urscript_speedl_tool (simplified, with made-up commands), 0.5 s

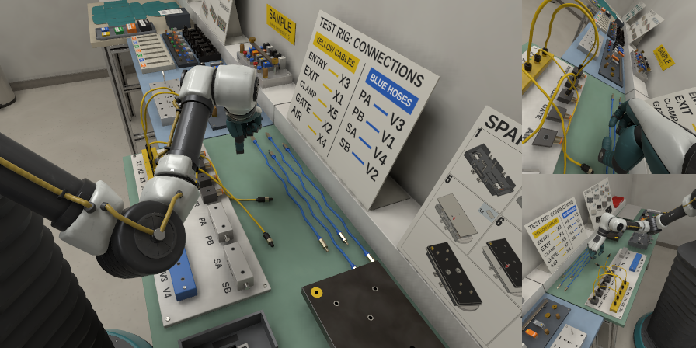R -48 495 694, 8 100 -4, -6 4 100, 9, tips 18 30 107, 18 64 108, 6 44 74, -10 41 66, -21 39 60. Base. Camera 1480, 0 64 77, 100 0 0

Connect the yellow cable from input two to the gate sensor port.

speedl(in_tool([-0.061, -0.073, 0.152, -0.06, -0.78, 0.08]), a=5)
rq_move(231)
set_thumb([0.000, 0.000, 0.000])
set_index([0.000, 0.000, 0.000])
set_middle([0.000, 0.000, 0.000])
set_ring([0.000, 0.000, 0.000])
set_little([0.000, 0.000, 0.000])
set_base([0.000, 0.000, 0.000])
